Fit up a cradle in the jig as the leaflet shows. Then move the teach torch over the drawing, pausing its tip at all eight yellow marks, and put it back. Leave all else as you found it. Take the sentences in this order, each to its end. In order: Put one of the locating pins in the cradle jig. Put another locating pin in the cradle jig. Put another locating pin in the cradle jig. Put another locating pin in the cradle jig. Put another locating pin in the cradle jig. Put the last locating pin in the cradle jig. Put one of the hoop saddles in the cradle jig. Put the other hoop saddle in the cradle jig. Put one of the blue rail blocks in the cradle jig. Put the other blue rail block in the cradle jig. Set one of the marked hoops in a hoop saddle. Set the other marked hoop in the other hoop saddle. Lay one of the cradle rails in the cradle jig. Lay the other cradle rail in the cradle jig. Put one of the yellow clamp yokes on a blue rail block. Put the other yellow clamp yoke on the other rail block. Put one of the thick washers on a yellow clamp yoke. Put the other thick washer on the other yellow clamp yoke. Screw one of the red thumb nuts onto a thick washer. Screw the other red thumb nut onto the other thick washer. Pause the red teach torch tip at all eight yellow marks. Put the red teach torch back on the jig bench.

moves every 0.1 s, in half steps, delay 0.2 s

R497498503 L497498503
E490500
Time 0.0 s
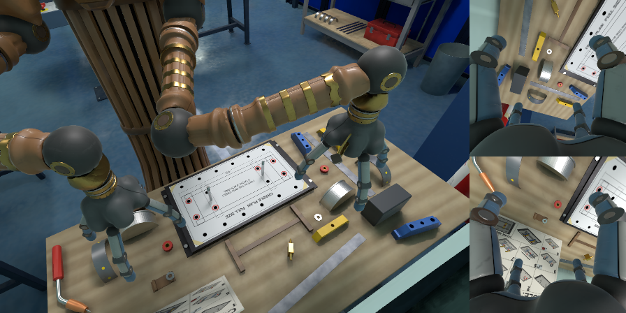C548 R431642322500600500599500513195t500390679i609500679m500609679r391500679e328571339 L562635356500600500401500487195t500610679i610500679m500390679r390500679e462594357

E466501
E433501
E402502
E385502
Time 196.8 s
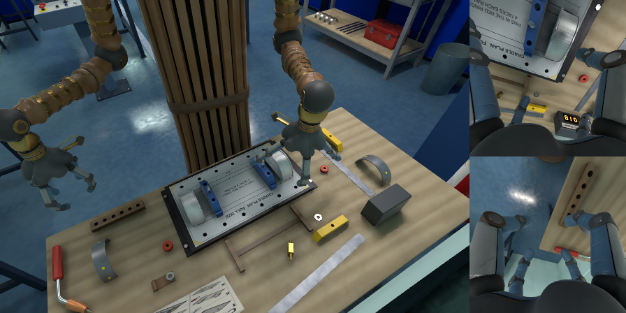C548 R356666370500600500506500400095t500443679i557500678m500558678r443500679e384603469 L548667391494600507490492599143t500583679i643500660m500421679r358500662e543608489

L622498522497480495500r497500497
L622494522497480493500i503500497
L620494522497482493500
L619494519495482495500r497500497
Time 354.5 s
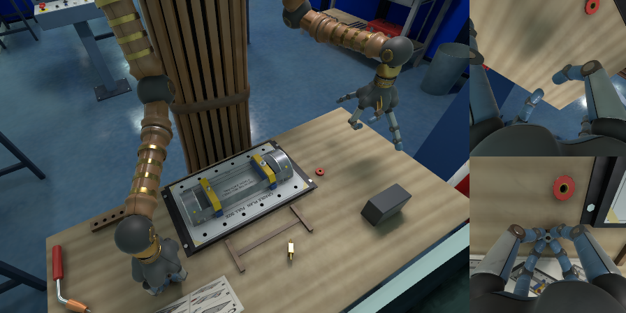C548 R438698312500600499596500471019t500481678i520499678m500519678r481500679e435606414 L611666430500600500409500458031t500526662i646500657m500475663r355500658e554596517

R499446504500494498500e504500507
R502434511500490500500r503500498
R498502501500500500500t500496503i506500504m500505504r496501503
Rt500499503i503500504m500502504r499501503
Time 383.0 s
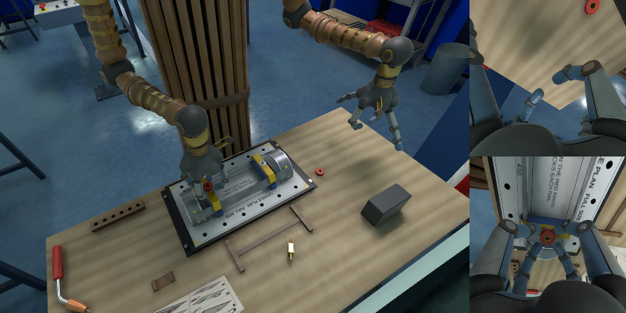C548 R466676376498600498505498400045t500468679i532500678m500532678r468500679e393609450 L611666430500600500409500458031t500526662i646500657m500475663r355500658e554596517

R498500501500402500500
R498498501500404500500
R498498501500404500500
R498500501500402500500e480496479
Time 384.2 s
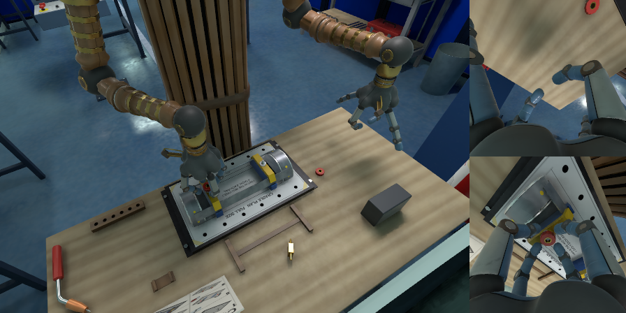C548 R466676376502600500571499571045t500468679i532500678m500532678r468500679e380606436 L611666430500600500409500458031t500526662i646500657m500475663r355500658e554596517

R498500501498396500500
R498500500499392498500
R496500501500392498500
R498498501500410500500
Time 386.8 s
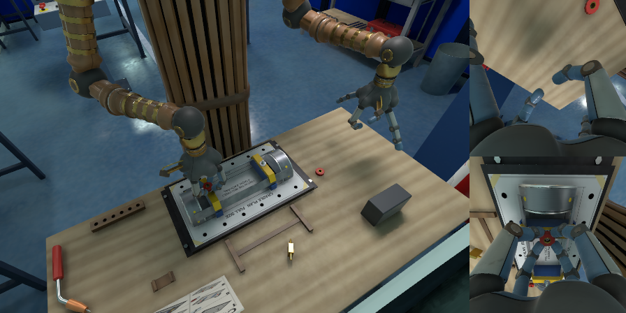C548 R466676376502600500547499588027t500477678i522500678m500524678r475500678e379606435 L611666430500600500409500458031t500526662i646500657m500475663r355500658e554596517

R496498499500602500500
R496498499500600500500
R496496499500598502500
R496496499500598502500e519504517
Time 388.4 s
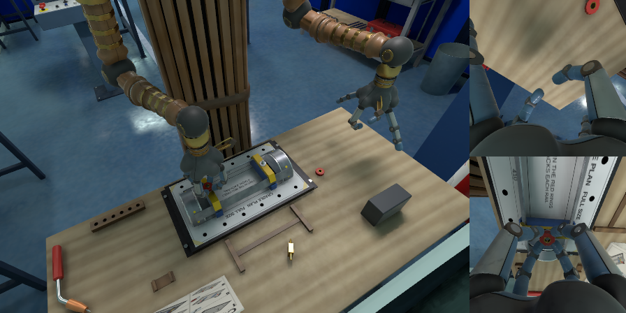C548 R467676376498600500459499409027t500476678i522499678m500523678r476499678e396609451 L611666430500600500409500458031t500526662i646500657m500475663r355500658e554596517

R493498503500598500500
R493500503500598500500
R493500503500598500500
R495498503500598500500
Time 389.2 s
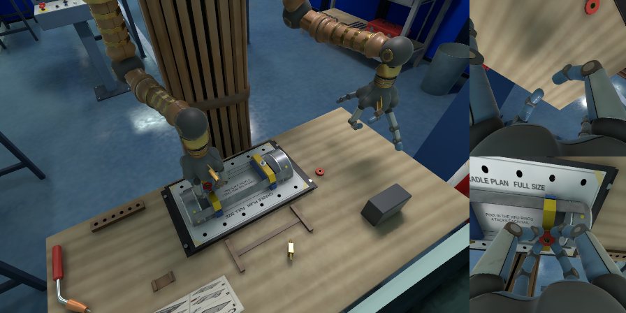C548 R466676376500600502407499537027t500476678i522499678m499522678r475499678e401609456 L611666430500600500409500458031t500526662i646500657m500475663r355500658e554596517

R497498503500516500500
Rt500512494i485501492m500484492r517500492
Rt500510495i488501494m500487494r513500494
Rt500507497i491501496m500491496r509500496
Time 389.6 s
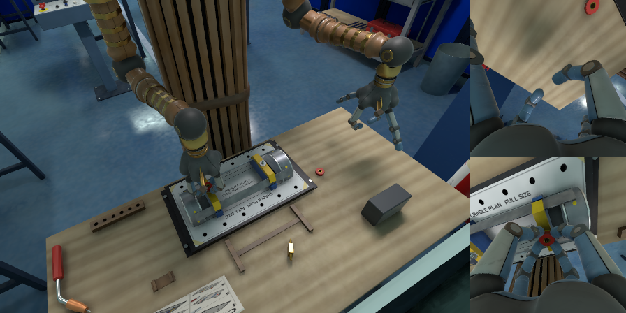C548 R466676376500600502418499557028t500475679i522500678m499523679r474499679e402609457 L611666430500600500409500458031t500526662i646500657m500475663r355500658e554596517

R498498501t500502499i497500499m500497499r503500499
Rt500499500i500500499m500500499r499500500
Ri501500499m500501499
R498498501t500499499i501500499m500501499r499500499
Rt500498500i502500500m500502500r498500500
Rt500494500i507500500m500506500r495500500
Ri507500501r495501500
Rt500497500m501505501r497501500
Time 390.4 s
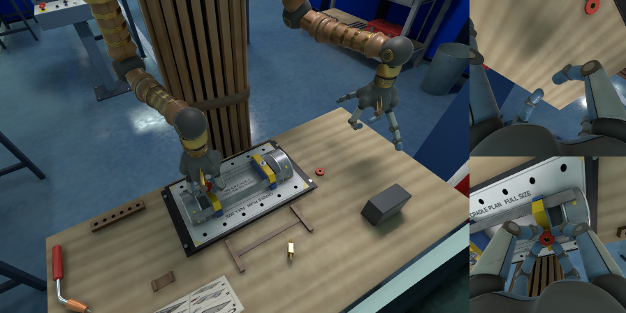C548 R466676376500600502418499557036t500471679i526499678m499527678r471499679e402609456 L611666430500600500409500458031t500526662i646500657m500475663r355500658e554596517

Ri503501501
hold
R498500501
R498500501500490500500i501500500m500501500
R498500501500454500500
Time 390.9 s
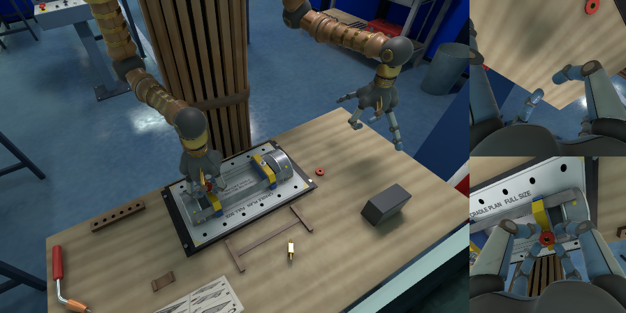C548 R466676376500600502418499557044t500468679i531500679m500531679r468499679e402609456 L611666430500600500409500458031t500526662i646500657m500475663r355500658e554596517

R498500501500418500500
R498500501500404500500
R498498501500402500500
R498498501500402500500
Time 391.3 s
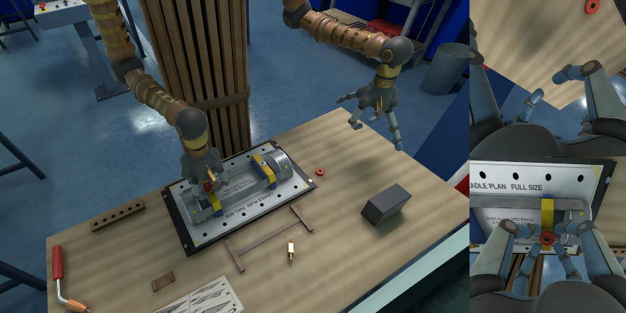C548 R466676376499600502401499517044t500468679i532500679m500532679r468499679e401609455 L611666430500600500409500458031t500526662i646500657m500475663r355500658e554596517

R498500501500402500500
R500500502500402500500e483500486
R498498501500402500500
R498498501500402498500
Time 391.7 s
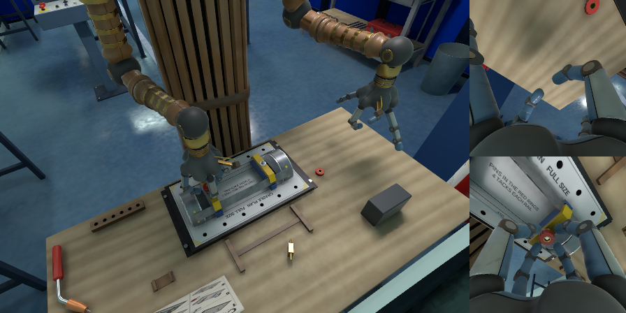C548 R466676376497600500423498436044t500468679i532500679m500532679r468499679e397609452 L611666430500600500409500458031t500526662i646500657m500475663r355500658e554596517

R498500501500402500500
R498500501500402500500
R497500503500404500500
R497498503500404500500e481498485
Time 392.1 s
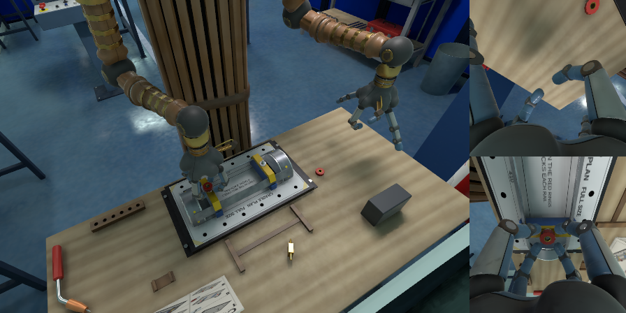C548 R466676376498600499489499401044t500468679i532500679m500532679r468499679e394609450 L611666430500600500409500458031t500526662i646500657m500475663r355500658e554596517

R498498501500402500500
R498500500500402500500
R498500500500402500500
R498500501500402500500
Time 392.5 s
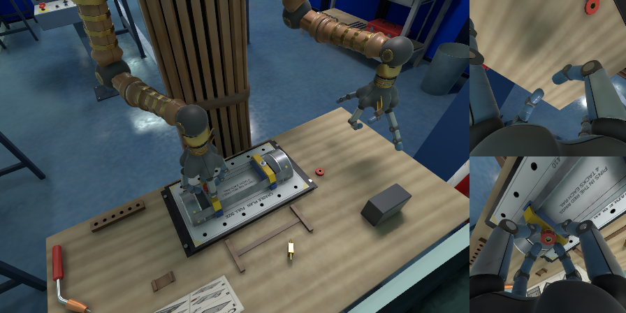C548 R466676376499600498560499420044t500468679i532500679m500532679r468499679e390609448 L611666430500600500409500458031t500526662i646500657m500475663r355500658e554596517

R497498503500402500500e478496480
R495498503500402500500
R496500501500404500500
R498500500500404500500
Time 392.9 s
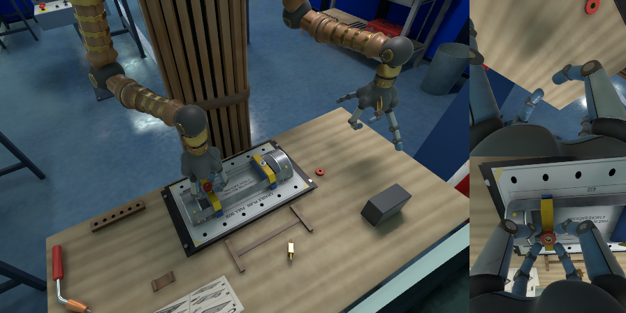C548 R466676376500600498597499475044t500468679i532500679m500532679r468499679e387608445 L611666430500600500409500458031t500526662i646500657m500475663r355500658e554596517

R500500502500402500500e479496475
R498498501500400500500
R496498501500398498500
R496500501500398498500
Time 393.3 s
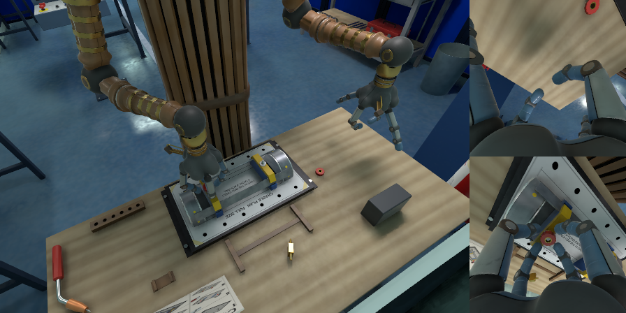C548 R466676376501600499588499548044t500468679i532500679m500532679r468499679e383607440 L611666430500600500409500458031t500526662i646500657m500475663r355500658e554596517

R498500501500398500500e476490462
R498498501500396500500
R498498501500394500500
R498500501500392498500
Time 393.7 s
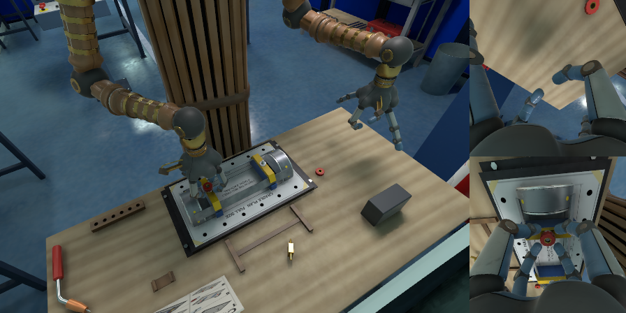C548 R466676376501600501526499596044t500468679i532500679m500532679r468500679e378606433 L611666430500600500409500458031t500526662i646500657m500475663r355500658e554596517

R498500501500398498500e470482446
R498498501499436498500
R498498501499478498500
hold
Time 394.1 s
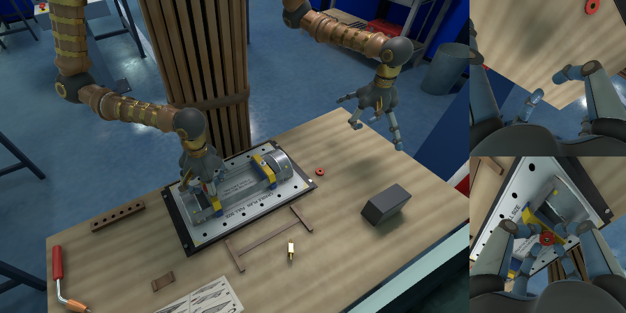C548 R466676376501600502449499586044t500468679i532500679m500532679r468499679e372602420 L611666430500600500409500458031t500526662i646500657m500475663r355500658e554596517

R498498501500500500500
hold
Rt500502500i498500500m500498500r502501500
Rt500507500i492500500m500492500r508501500
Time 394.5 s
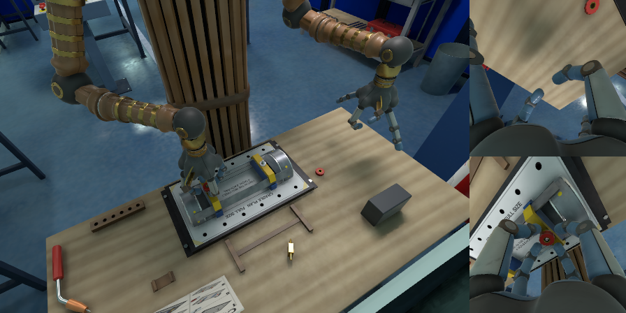C548 R466676376501600502447499585044t500468679i532500679m500532679r468499679e372602420 L611666430500600500409500458031t500526662i646500657m500475663r355500658e554596517

Rt500501499i498500499m500498499r502500499
Rt500506497i491500496m500491496r509500496
Rt500510495i484500492m500484492r516500492
Rt500515494i480500490m500479490r522500489
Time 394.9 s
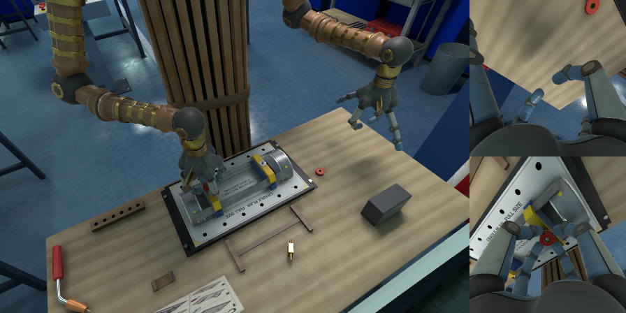C548 R466676376501600502448499585036t500472678i528500678m500528678r472500678e372602420 L611666430500600500409500458031t500526662i646500657m500475663r355500658e554596517

Rt500510496i487500494m500484493r518500492
Rt500506497i491500496m500489495r513500494
hold
Rt500507497
R498500500500506500500t500508496i489500494m499486493r516500492
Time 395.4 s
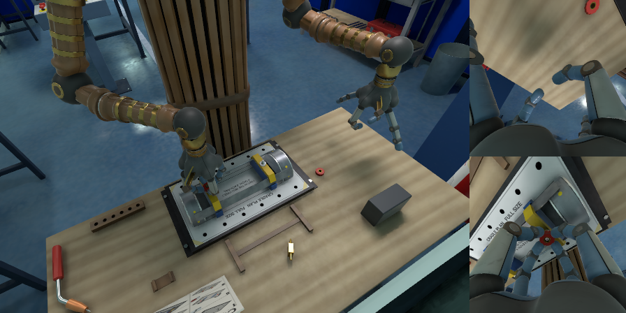C548 R466676376501600502448499585028t500476677i522500676m500524677r475500678e372602420 L611666430500600500409500458031t500526662i646500657m500475663r355500658e554596517

R498500500500542500500t500510495i487500493m499484492r518500491
R496500501500584500500t500511494i485500492m499482490r520500489
R496500501500606500500
R496500501500610500500
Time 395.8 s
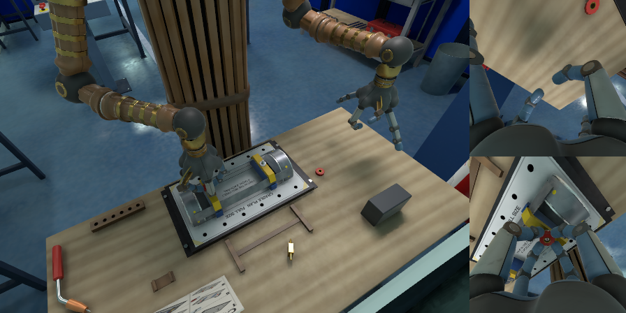C548 R466676376502600502478498597027t500476677i522500676m500524677r475501678e374604426 L611666430500600500409500458031t500526662i646500657m500475663r355500658e554596517

R498500500500608502500
R498500500500604502500e523510532
R496498499500604500500
R496500499500604500500t500510495i485501492m497482490r519498490
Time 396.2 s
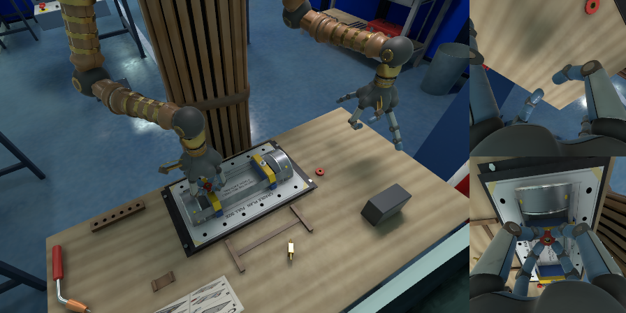C548 R466676376502600500548499588027t500477676i522500676m501524677r476501677e379606434 L611666430500600500409500458031t500526662i646500657m500475663r355500658e554596517

R496500499500602502500
R496500499500600502500
R496500499500600500500
R496500499500600500500e515502516
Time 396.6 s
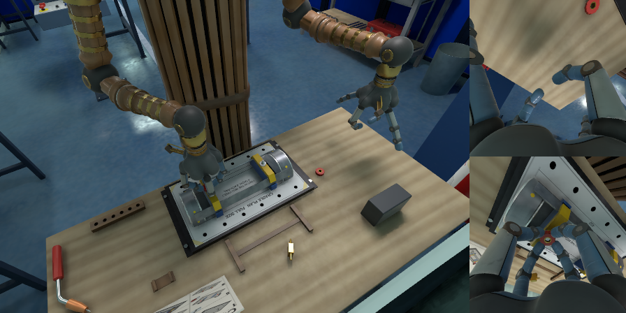C548 R466676376501600499598499519027t500477676i523500676m501524677r476501677e384608442 L611666430500600500409500458031t500526662i646500657m500475663r355500658e554596517

R496500499500600500500i484502492m496481490r518497491
R494500499500600502500
R494500499500598502500
R494500499500598500500
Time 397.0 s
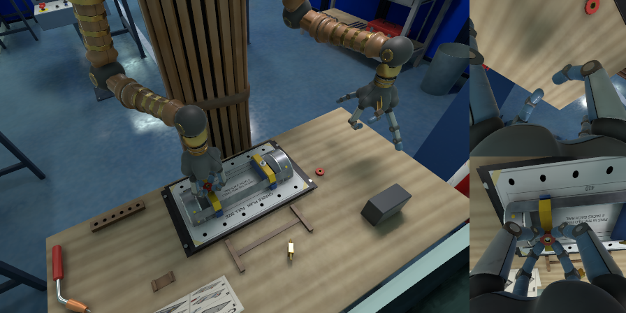C548 R466676376500600498584499445027t500477677i523500676m501524677r476501677e388608446 L611666430500600500409500458031t500526662i646500657m500475663r355500658e554596517

R494500501500600500500
R494500501500600502500
R494500501500600502500e513502507
R494500501500600500500
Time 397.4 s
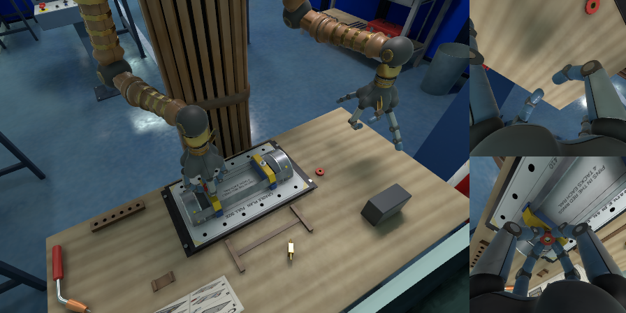C548 R466676376499600499532499405027t500477677i523500676m501524677r476501677e391609449 L612666430500600500409500458031t500526662i646500657m500475663r355500658e554596517

R492500500500598500500
R492500500500598500500
R494500501500600502500i483503491m495483490
R493500503500600502500
